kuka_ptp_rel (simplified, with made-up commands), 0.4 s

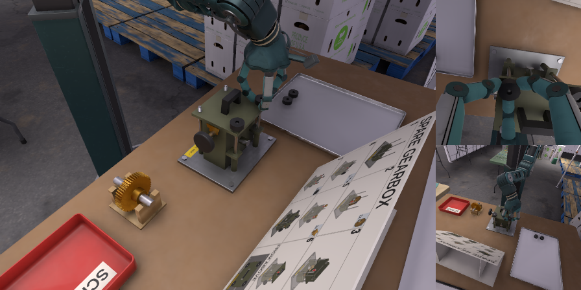R joints 64 22 78 40 -95 100, 331 -357 159, 0 0 -100, -93 -37 0, 23, tips 0 -20 150, 19 11 151, -15 9 150. Torso joints 805. Base. Camera 120 -893 571, 14 69 -70, 98 -19 1

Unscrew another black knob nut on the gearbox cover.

PTP_REL {A1 -0.09, A2 1.61, A3 -2.68, A4 0.34, A5 -3.44, A6 -5.99}
GRIP(26.8)
SET_thumb({thumb_x 0.0, thumb_y -6.2, thumb_z 6.3})
SET_index({index_x 6.5, index_y 4.0, index_z 10.4})
SET_middle({middle_x -5.8, middle_y 4.4, middle_z 10.4})
